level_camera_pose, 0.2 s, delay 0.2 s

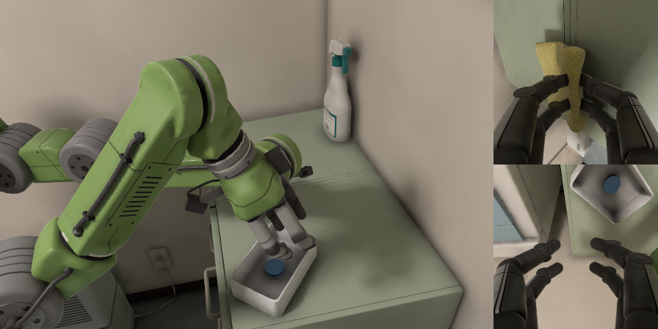R 19 393 367, 42 91 5, -12 0 99, 37, tips 18 -26 147, 18 26 147, -18 26 146, -18 -26 147. L -24 556 644, -10 78 62, 12 62 -77, 3, tips 19 8 145, 18 -11 146, -18 -9 146, -18 9 145. Camera 556, -7 59 80, 99 11 0
R505598342542591505488500599037t500500500i500500500m500500500r500500500 L494639411490578562512562423003t500500500i500500500m500500500r500500500

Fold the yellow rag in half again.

Ri500501500 L494639411490579561512561422000t499474484i500539473m500539473r500462474
